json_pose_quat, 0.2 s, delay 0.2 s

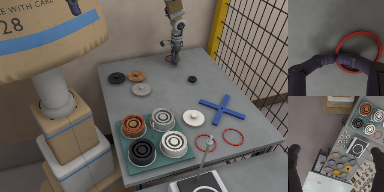R 281 -35 586, 0 0 -100, 0 100 0, 126, tips 0 -74 146, 0 74 147. L -53 678 4, 0 0 -100, -84 54 0, 0, tips 0 9 130, 0 -7 130. Base. Camera 660 -111 740, -57 45 -69, 63 78 -1
{"right": {"position": [0.281, -0.035, 0.586], "rotation": [0.001, 0.000, -1.000, 0.001], "gripper": 0.126, "thumb": [0.000, -0.074, 0.146], "index": [0.000, 0.074, 0.147]}, "left": {"position": [-0.053, 0.678, 0.004], "rotation": [0.001, 0.482, -0.876, 0.001], "gripper": 0.000, "thumb": [0.000, 0.009, 0.130], "index": [0.000, -0.007, 0.130]}, "base": [0.000, 0.000, 0.000]}

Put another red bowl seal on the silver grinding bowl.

{"right": {"position": [0.282, -0.035, 0.586], "rotation": [0.000, 0.000, -1.000, 0.001]}, "left": {"position": [-0.053, 0.677, 0.021], "rotation": [0.001, 0.485, -0.874, 0.001], "thumb": [0.000, 0.006, 0.128], "index": [0.000, -0.003, 0.128]}}
